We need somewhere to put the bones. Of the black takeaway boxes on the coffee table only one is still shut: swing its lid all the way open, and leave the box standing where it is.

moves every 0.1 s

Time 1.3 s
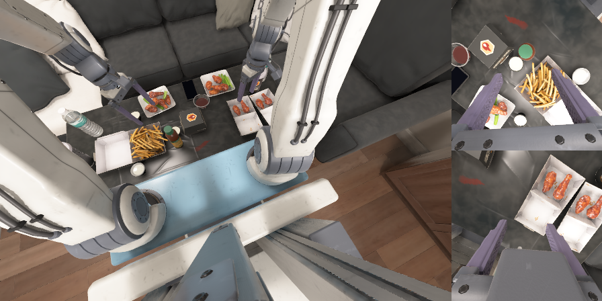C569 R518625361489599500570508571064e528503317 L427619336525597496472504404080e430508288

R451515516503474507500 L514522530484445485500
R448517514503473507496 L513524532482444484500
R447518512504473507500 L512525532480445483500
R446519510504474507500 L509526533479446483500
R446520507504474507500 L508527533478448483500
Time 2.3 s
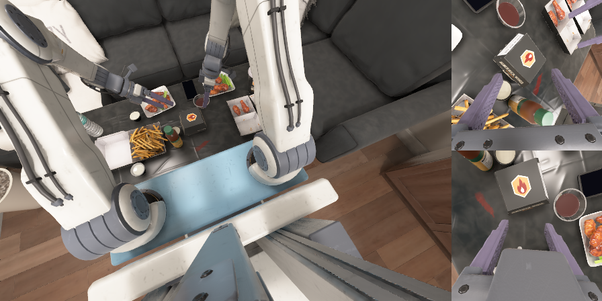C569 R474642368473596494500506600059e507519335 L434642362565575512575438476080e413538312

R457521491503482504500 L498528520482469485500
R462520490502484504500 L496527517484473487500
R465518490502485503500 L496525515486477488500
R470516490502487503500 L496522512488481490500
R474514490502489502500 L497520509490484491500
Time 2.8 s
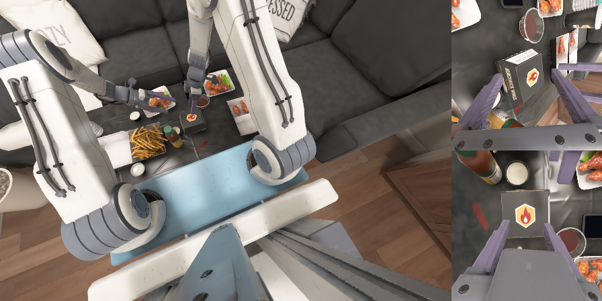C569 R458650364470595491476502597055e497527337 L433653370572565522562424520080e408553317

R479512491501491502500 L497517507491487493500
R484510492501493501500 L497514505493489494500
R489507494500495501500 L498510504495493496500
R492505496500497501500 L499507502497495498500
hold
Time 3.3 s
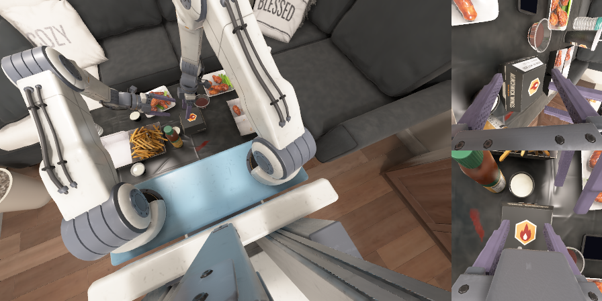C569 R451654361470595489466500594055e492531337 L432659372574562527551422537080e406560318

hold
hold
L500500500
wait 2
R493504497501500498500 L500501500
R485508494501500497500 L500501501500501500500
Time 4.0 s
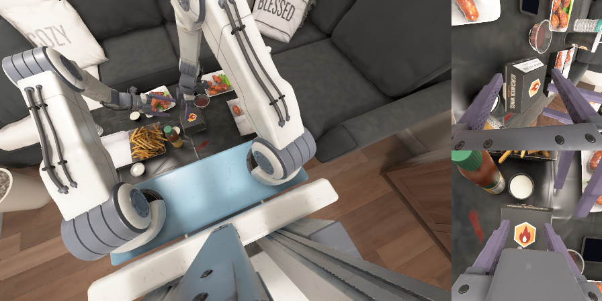C569 R449655360470595489466500594055e491531337 L432659372574562527551423537080e405560318

R479512492502501496500 L501502501
R478515491501501496500 L502503501
R479521492 L504506501
R482529493 L505509502
R487533496 L507512503
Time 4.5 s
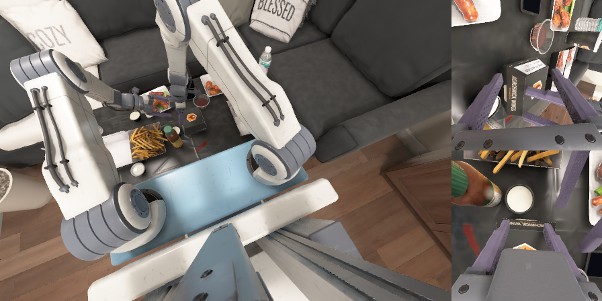C569 R440664357474596490466501594055e482538336 L433662373574562527551423537080e406562319

R491533497 L509513504
R495529498 L510515504
R497523499 L511515504499499499500
R499516500 L511515503497498499500
R500512501 L510514503496497498500
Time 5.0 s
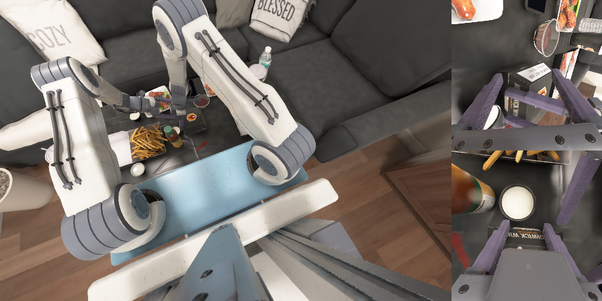C569 R439675357474596490466501594055e478548338 L438668374574562526550423539080e408567321

R501508500 L509512503496496498500
R502507500 L508511502496496498500
R501505500 L508509502496497499500
R501504500501500500496 L507508502497497499500
R501503501 L506507502497498499500
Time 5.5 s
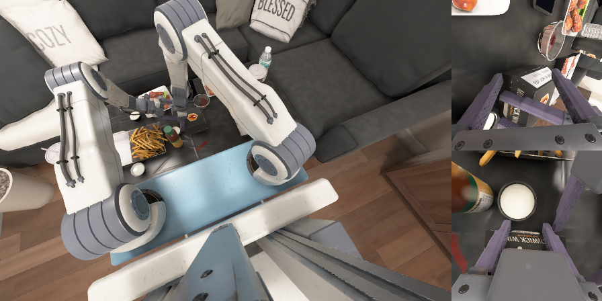C569 R439677357474596491466500594051e478550339 L441673375574561526546424546080e410571322

R502502500500500500496 L505506502498498499500
L504505501
R502501501500500500496 L504505501499499500500
L503503501499499500500
R501500501500500500496
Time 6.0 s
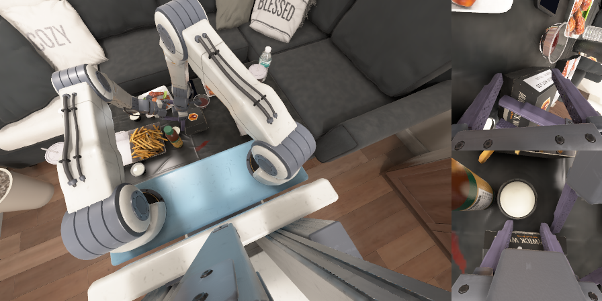C569 R440678357474596491466500594044e478550339 L443675376574561526545425548080e411573323

hold
R501500500500500500496
hold
hold
hold
L503500501499499500500
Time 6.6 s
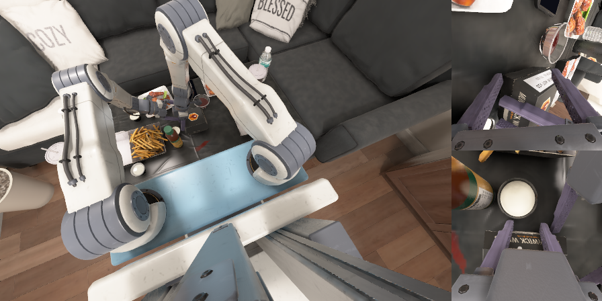C569 R440678357474596491466500594043e478550339 L443675376574562527545425549080e411573323

R500499500 L506501502
R500496500499500503500 L507501502499499499500
R500493500498500506500
R500489500497500509500
R499486500496500511500
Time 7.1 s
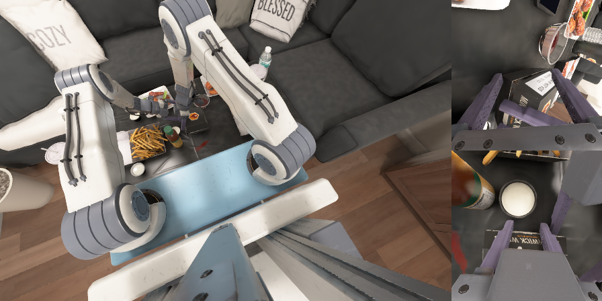C569 R440675357468594489467500594043e480549341 L445675377574561527544425550080e412574324

R500485500496500511500 L500500500
R500485500496500511500 L498500499
R500488500497500510500 L496499498500501501500
R501491501497500508500 L494497498501501501500
R501493501498500506500 L489492497501501502500
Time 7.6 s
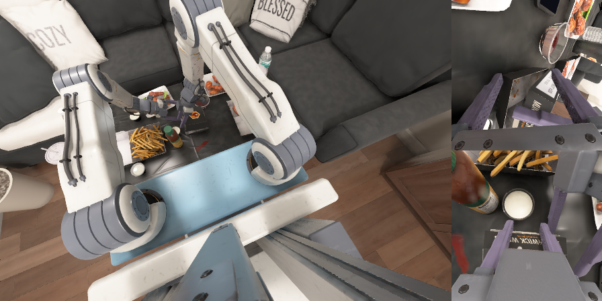C569 R440670357454587484467500594043e486547344 L443674376574562526545425549080e412573323

R501494501498500505500 L484486496501501503500
R500494500498500504500 L478481494502502505500
R501494500498500504500 L475479494502503506500
R500493499498500505500 L478483494502503505500
R500493499498500507500 L484488496501502503480
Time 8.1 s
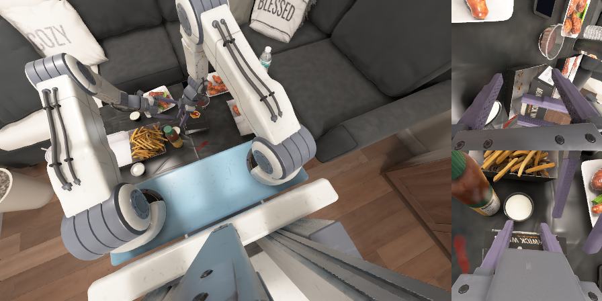C569 R440667357448584482467500594043e488546345 L434667374571566526551427546080e408565321

R500492500497499508500 L492494496
R500491501497500509500 L497498497500500501460
R501489501496500510500 L500501495499500502460
R501488500496500511500 L501503493499499502460
R502487500495500512500 L502505489497498503500
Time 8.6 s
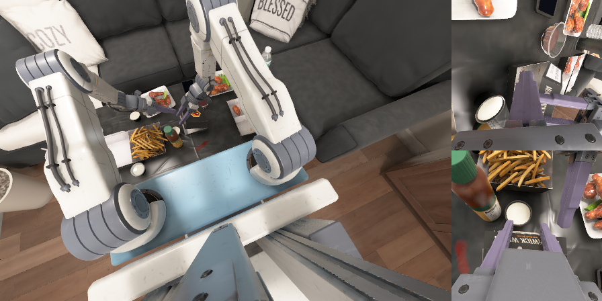C569 R441663357437575478466500594043e493547348 L433667372569568526553429546000e407562320

R503488500496500512500 L503506486497498504500
R503491501497500509500 L503505489497498503500
L502502493
hold
hold
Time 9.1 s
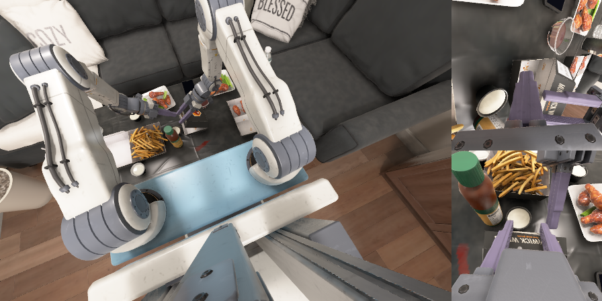C569 R441660357431568475466500594043e497548351 L434668368566570525554432550000e408560319

hold
R503494501498500506509 L502503486497498504500
R506488502496500511500 L506505474494496508500
R510484504494500516500 L515507477494496507500
R511483504493500517500 L524507492
R511484504494500516509 L530512505
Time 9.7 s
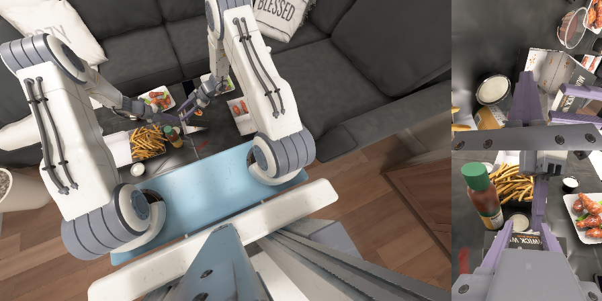C568 R444656359421555472467500594044e503551355 L438670362560576524556438555000e412555320

R510486503495500515500 L533517510
R508489503496500511500 L531524511
R507493503497500508500 L528526511
R504495502498500506500 L520524508
R503497501498500504500 L513519505
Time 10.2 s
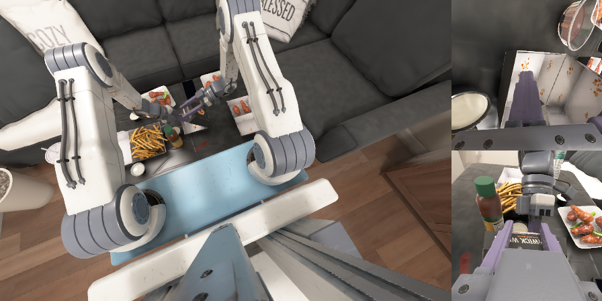C569 R448651360414540469467500594044e509555358 L451679366560576523556439556000e420563325

R502498500499500503500 L507513502
R503497501499500503500 L503508501
R506495502500500501500
R512492504501500498500 L500502500
R520489507502500494500 L500501500
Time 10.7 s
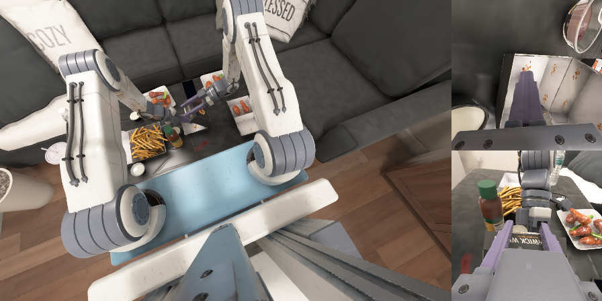C569 R450649360413537469467500594044e511555359 L452683367560576523556439555000e421566326

R527487510503500492500
R534487513503500491500
R540490515503500490509
R545495517504500490500
R548502518504500489500
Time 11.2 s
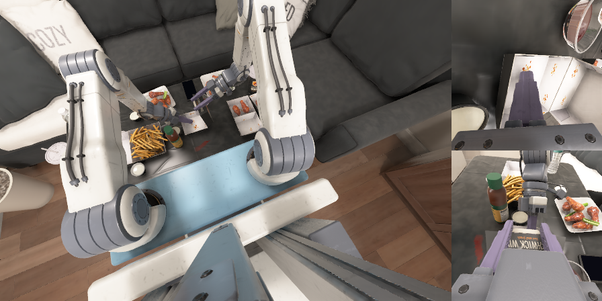C568 R464644366418549471466500594044e520545357 L452683367560576523556438555000e421566326

R549510518504500489500
R548517518505501488500
R545523517505501489500
R542528516505502490500
R537533514505502491500
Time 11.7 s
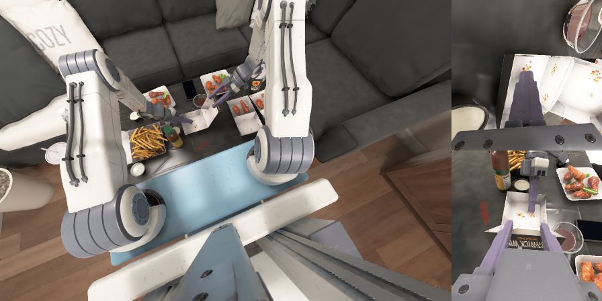C568 R484650373426563475467499595044e531544357 L452683367560576523556438555000e421566326

R532536512505502491500
R526538510505502491500
R521539508505502492500
R515537505504502493500
R510534504504501494500
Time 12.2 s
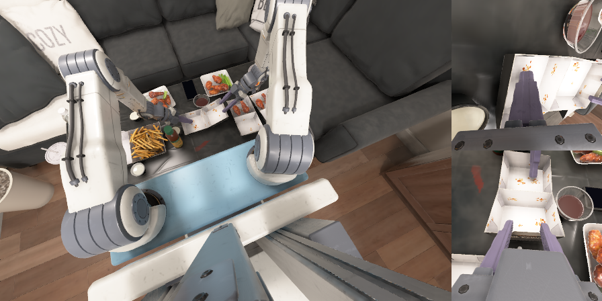C569 R495666377433572482470496595044e536552360 L452683367560576523556439555000e421566326

R506528503503501494500
R504523502503501495500
R502516501
R502511500502500498500
R501507500
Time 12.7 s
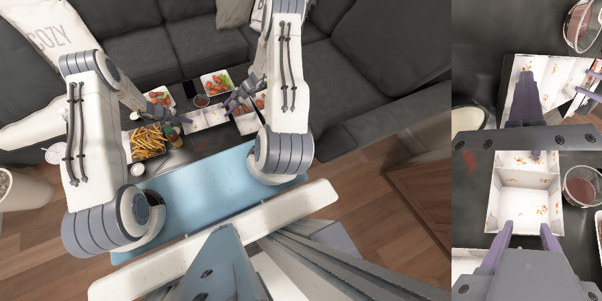C569 R497676378438577485471495595044e535558362 L452683367560576523556438555000e421566326

hold
R501502500500500499500
hold
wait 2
R501502500500500500518
hold
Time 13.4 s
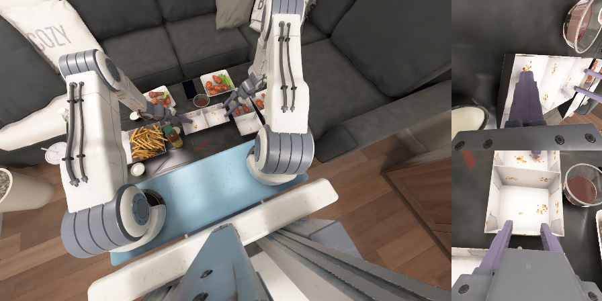C568 R497676378438577485471495595059e535558362 L452683367561576523556438555000e421566326

R500501500
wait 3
R501498500 L500498500
R502493500 L500492500
R504482500500500500508 L500481500
R506470499 L500468500
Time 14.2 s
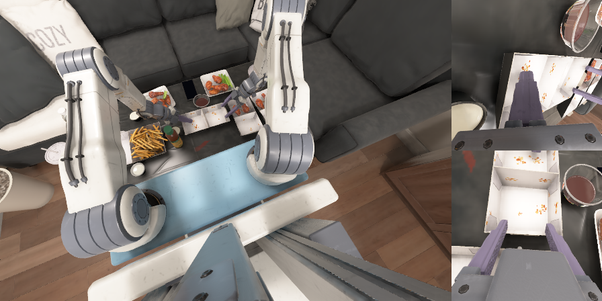C569 R498672375438577485469495595069e536554359 L453679363560576524555439556000e423562322

R508459497500500500511 L501456500500500500530
R510451493 L501448498
R512447489 L502445497500500500540
R512447486 L502446494500500500540
R511454485 L503452493499500500530
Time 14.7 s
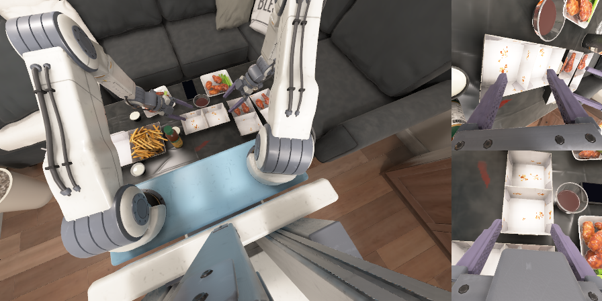C569 R502654375438577486471494596080e538538354 L453660366560576524556439555070e423545320

R509463485 L503460492
R507475489 L503472493
R503487493 L502484496500501500500
L501494498
hold
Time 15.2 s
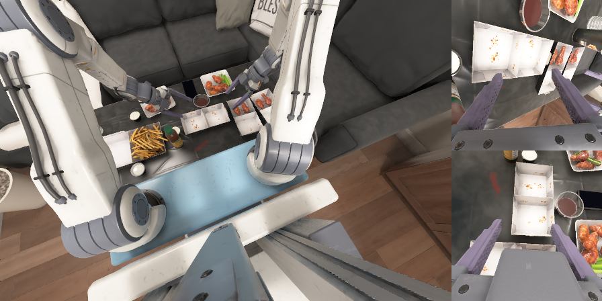C569 R505644370438577486471494595080e540529348 L454648363560577523557439556080e425535315

hold
hold
hold
hold
hold
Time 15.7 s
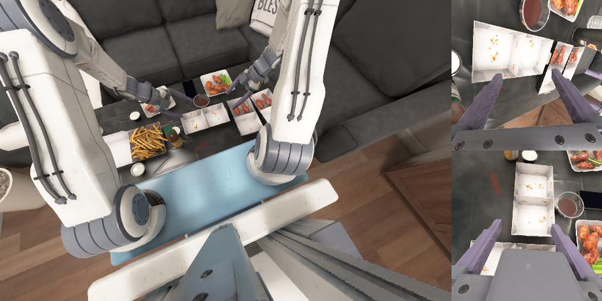C569 R505644370438577485471495595080e540529348 L454648363560577523557439556080e425535315

hold
hold
hold
hold
hold
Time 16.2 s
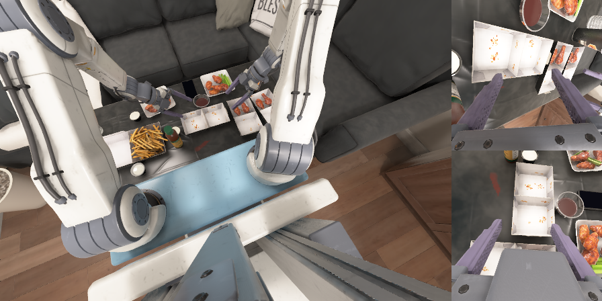C569 R505644370438577485471495595080e540529348 L454648363560577523557439555080e425535315

done
